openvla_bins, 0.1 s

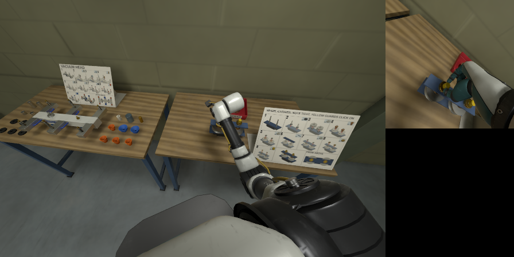R 164 -62 763, 0 64 77, 10 -77 64, 7, tips 15 32 125, 16 62 125, 7 45 63, -10 43 56, -22 42 51. Base. Head -22 50. Camera 692, 0 -64 -77

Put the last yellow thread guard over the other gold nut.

128 128 128 128 128 128 68 128 120 128 128 136 128 128 127 130 128 127 129 128 127 129 128 128 128 128 128
